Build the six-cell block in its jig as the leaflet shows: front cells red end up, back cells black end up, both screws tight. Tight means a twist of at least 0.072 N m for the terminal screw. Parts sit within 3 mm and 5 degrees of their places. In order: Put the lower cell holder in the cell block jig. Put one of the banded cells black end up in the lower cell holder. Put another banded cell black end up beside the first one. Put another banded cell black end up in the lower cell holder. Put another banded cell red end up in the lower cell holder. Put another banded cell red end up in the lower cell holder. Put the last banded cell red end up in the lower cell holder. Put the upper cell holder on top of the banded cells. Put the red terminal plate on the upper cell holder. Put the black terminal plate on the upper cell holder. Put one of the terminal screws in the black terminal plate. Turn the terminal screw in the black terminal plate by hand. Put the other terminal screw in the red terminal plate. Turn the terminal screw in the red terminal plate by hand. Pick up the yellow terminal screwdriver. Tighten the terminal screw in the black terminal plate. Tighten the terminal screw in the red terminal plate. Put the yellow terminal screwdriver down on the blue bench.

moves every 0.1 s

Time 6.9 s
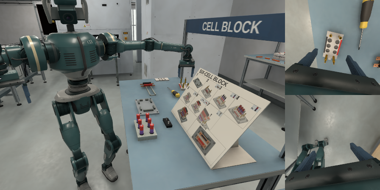C525 R375572377499600500425500434110e303535390 L587599548501600500400501505092e511537560

L500505500
L500512500
L500522500
L500530500
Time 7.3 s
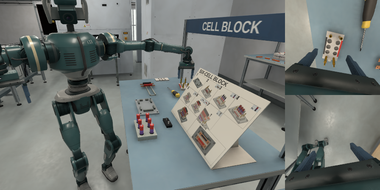C525 R375571377499600500425500434110e303535390 L587604548501600500400501505092e512539559

L500533501
L500532500
L499528500
L499523500
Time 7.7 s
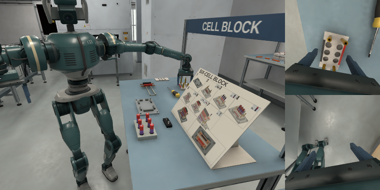C525 R375571377499600500425500434110e303535390 L586618548500600500400500505092e513543556

L500514501
L500507500
hold
hold
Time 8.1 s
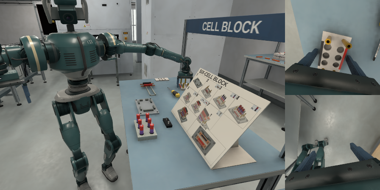C525 R375571377499600500425500434110e303535390 L586622549501600500400501505092e514544554

L500500500500500500460
L501500500500500500460
L500500499500500500460
L500500499500500500460
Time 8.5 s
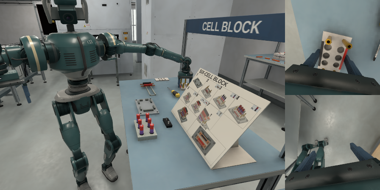C525 R375571377499600500425500434110e303535390 L586622548501600500400501505072e514545554

L500500500500499500460
L500500500500500500490
L500500500500500500490
L500500500500500500490
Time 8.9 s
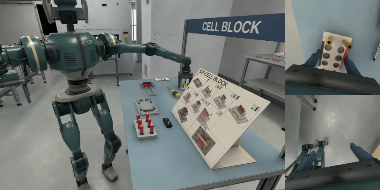C525 R375571377499600500425500434110e303535390 L586622548501600500400501505072e514545554

hold
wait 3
L500494501
L500487500
L498477498
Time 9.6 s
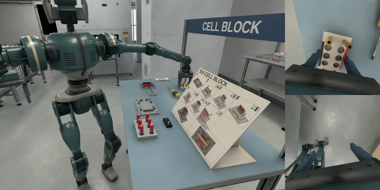C525 R375571377499600500425499434110e303535390 L586619548501600500400501505072e513543555

L495471496
L495474496
L496483496
L498492497
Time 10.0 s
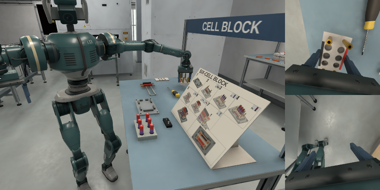C525 R375571377499600500425500434110e303535390 L585609547501600500400501505072e511539560

hold
hold
hold
L495500495
L489500490500499500500
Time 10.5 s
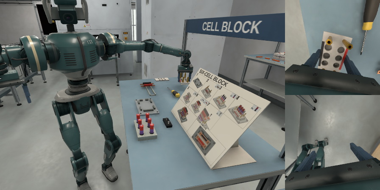C525 R375571377499600500425499434110e303535390 L584609546501600500400501505072e510539561

L480500481500498500500
L473499473500498500500
L467499466500497500500
L463499463500497501500
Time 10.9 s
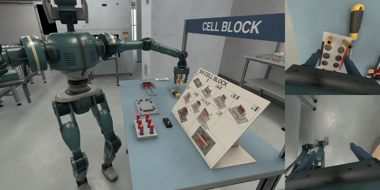C525 R375571377499600500425500434110e303535390 L575609536501600500400501502072e506537568

L463500462500497501500
L463501462499497500500
L462500463499497500500
L462500463500497501500
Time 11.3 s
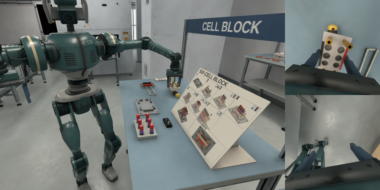C525 R375571377499600500425499434110e303535390 L558609520501600500400501497072e504536570

L463500463500497501500
L463500462500497501500
L463500463500497500500
L463500463500497500500
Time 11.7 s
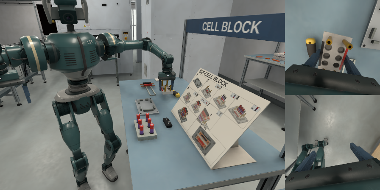C525 R375571377499600500425499434110e303535390 L540609501501600500400501492072e506537567

L462500463500497500500
L462500462499497501500
L462500462499497501500e515505475
L463500463500497500500e515507470
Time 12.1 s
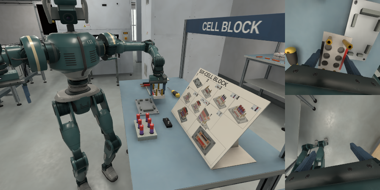C525 R375571377499600500425499434110e303535390 L523610485500600500401500488072e512540558

L464500463500497500500e515508466
L465502465500497501500e513511465
L472502470500497500500e510510468
L479504479500498500500e507506476
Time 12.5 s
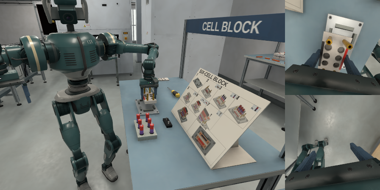C525 R375571377499600500425499434110e303535390 L509610470501600501401501483072e518545543

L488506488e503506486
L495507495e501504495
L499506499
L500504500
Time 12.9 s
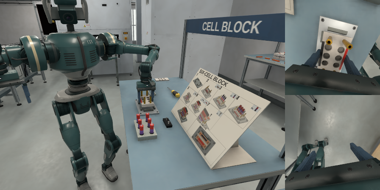C525 R375571377499600500425499434110e303535390 L506613466501600500402501482072e519546539

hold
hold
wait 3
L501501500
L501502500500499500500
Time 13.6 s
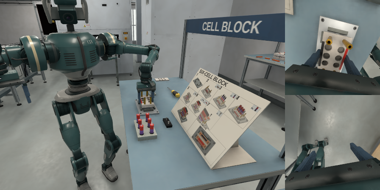C525 R375571377499600500425500434110e303535390 L506614466501600500402501483072e519546539

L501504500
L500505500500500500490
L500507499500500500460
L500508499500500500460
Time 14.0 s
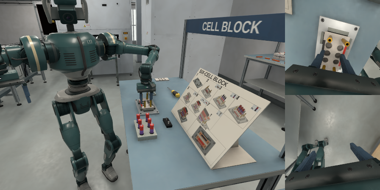C525 R375571377499600500425500434110e303535390 L506615466501600500402501482046e519547539

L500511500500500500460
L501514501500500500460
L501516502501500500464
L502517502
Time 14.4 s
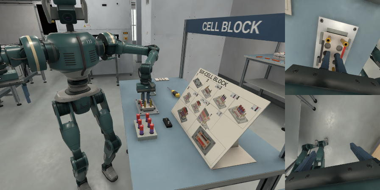C525 R375572377499600500425500434110e303535390 L505615465501600500402501482013e519547539

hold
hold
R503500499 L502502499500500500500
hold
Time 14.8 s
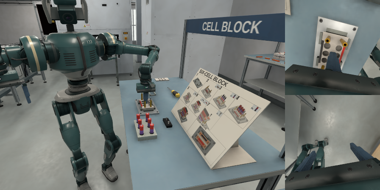C525 R375572377499600500425500434110e303535390 L505615465500600500402500482000e519547538

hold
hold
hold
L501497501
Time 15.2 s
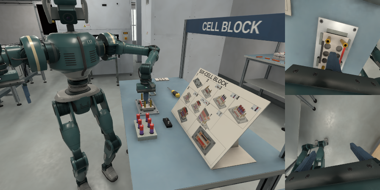C525 R375572377499600500425500434110e303535390 L506615465501600500402501482000e519547538

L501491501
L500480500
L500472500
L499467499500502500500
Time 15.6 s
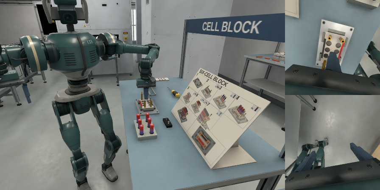C525 R375572377499600500425500434110e303535390 L506606465501600500402501482000e519545539

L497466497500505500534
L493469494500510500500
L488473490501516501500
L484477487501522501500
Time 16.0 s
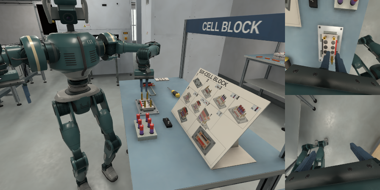C525 R375572377499600500425500434110e303535390 L502592462500600500400500501022e520541536

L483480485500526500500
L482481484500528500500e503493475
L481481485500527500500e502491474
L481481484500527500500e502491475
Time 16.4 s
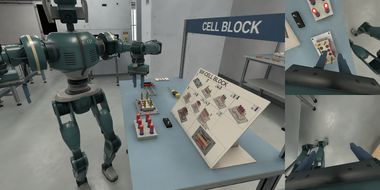C525 R375572377499600500425500434110e303535390 L494584455501600500409501542034e522538525

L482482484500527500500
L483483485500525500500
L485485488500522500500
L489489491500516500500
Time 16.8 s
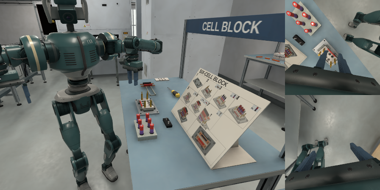C525 R375572377499600500425499434110e303535390 L486576448501600500430501571034e522535515

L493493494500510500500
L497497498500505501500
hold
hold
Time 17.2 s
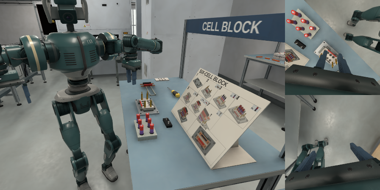C525 R375572377499600500425499434110e303535390 L485575447500600500435500576034e521535512

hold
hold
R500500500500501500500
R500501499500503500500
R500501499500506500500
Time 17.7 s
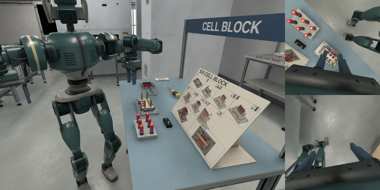C525 R375572377499600500423500437110e303535390 L485575447500600500435500576034e521535512

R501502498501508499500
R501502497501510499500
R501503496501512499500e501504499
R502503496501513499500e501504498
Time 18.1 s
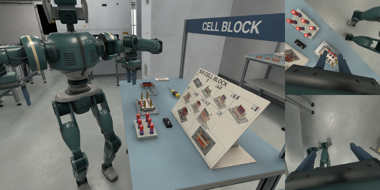C525 R376573375501600502413502450110e303536390 L485575447500600500435500576034e521535512

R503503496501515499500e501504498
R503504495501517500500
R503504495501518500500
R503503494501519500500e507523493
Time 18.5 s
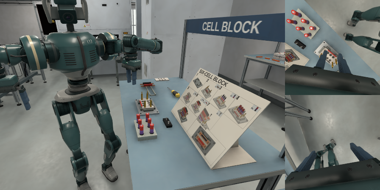C525 R377574373501600503403502474110e303529391 L485575447500600500435500576034e521535512

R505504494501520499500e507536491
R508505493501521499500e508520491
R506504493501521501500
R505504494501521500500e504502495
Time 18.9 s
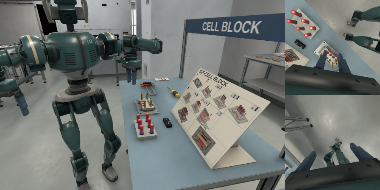C525 R380576370503600504400503506110e306540388 L485575447500600500435500576034e521535512

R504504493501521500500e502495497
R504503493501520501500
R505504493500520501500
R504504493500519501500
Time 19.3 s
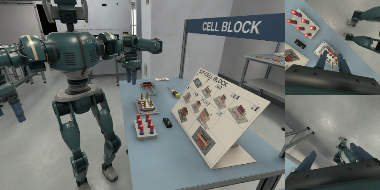C525 R381578367503600504407502537110e308540386 L485575447500600500435500576034e521535512

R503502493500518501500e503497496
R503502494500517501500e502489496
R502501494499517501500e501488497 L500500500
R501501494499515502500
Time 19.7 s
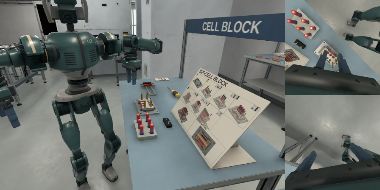C525 R382579364502600503420500560110e310538385 L485575447500600500435500576034e521535512

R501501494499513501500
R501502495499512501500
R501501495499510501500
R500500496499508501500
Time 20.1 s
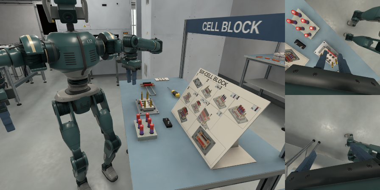C525 R383579361501600501431500572110e311538384 L485575447500600500435500576034e521535512

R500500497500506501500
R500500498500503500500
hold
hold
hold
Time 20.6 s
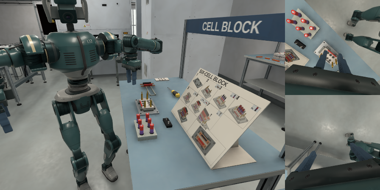C525 R382579361501600501434500575110e311538383 L485575447500600500435500576034e521535512

B500500502
B501499508
B502498518
B504497528
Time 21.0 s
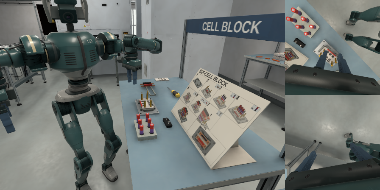C525 R386579360501600501432500573110e314538381 L486575449500600500433500574034e521535515

B505496537
B506496544
B507495552
B508494559
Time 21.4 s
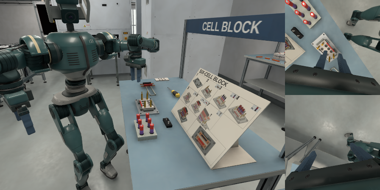C525 R401579357500600501424500565110e330538368 L491575457500600500425500566034e517535529

B509494565
B509494570
B510493574
B510493577
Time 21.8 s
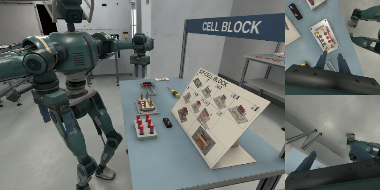C525 R429579357500600501412499548110e358538353 L497575473500600500413500549034e507535549

B511493580
B511493580
B511492580
B511492579
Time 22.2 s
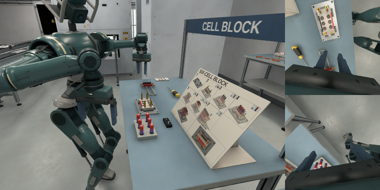C525 R466579365500600501403499523110e395538343 L499575496500600500403500524034e491535570

B510493576
B510494573
B509494568
B508494563
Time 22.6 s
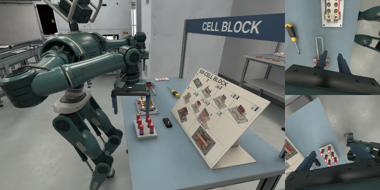C525 R493579380499600501400499500110e429538342 L497575514500600500400500502034e472535584

B507495556
B507495548
B506496540
B504497531
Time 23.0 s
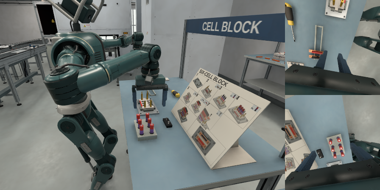C525 R508579391499600501401499487110e452538345 L493575525500600500401500488034e458535592

B502498523
B501499513
hold
R500500500
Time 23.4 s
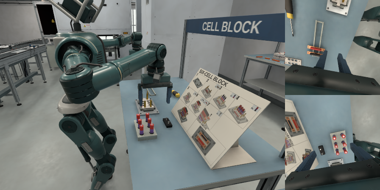C525 R514579397499600501402500481110e458538347 L491575530500600500402500482034e453535594

hold
hold
hold
R499506499500500500460
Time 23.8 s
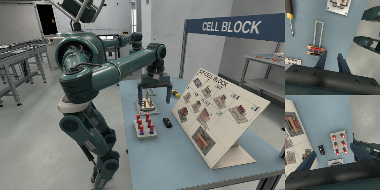C525 R514579397500600501402500481110e458538347 L491575529500600500402500482034e453535594

R498514499500500500460
R497526498500500500460
R495535497500501500460
R495537497500501500460
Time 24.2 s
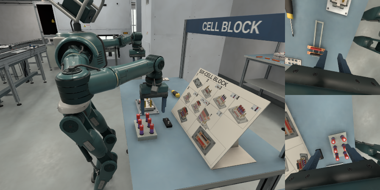C525 R512590396499600501402499481081e455539346 L491575529500600500402500482034e453535594

R496532497500500500460
R498521498500500500462
R500510500
R500503501
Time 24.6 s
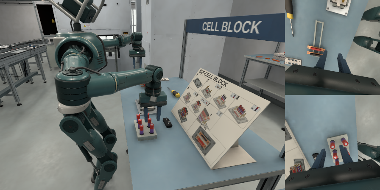C525 R511600395499600501402499482040e454540346 L491575529500600500402500482034e453535594

hold
hold
hold
hold
R500505499
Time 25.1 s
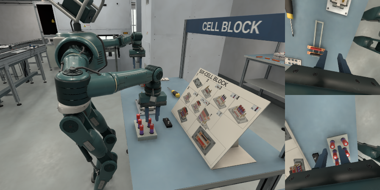C525 R511600395499600501402499482034e454540346 L491575529500600500402500482034e453535594

R500511499
R500519499
R500524500
R500521500
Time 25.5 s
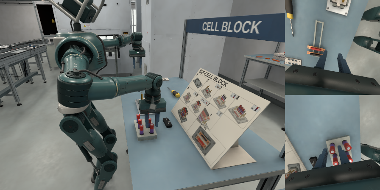C525 R511609395499600501402499482034e455541346 L491575529500600500402500482034e453535594

R500512500
R500505500
hold
hold
R500500500500500500466
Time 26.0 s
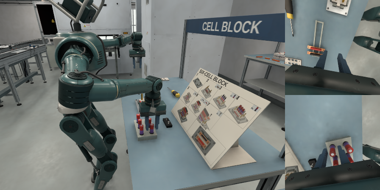C525 R511611395499600501402499482034e455542346 L491575529500600500402500482034e453535594

hold
hold
hold
hold
